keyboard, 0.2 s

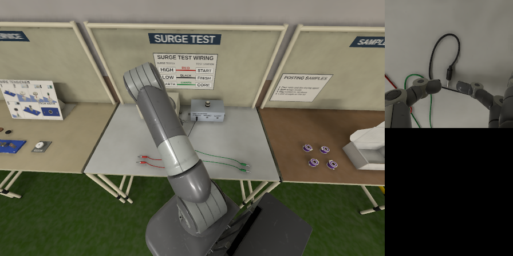R -104 846 643, 14 99 -1, 29 -3 96, 27, tips 0 -26 158, 30 123 159, 0 24 160, -30 125 157. Base. Head -45 50. Camera 895, 0 77 64, 100 0 0

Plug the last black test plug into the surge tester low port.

> f12 w3 e1 x1
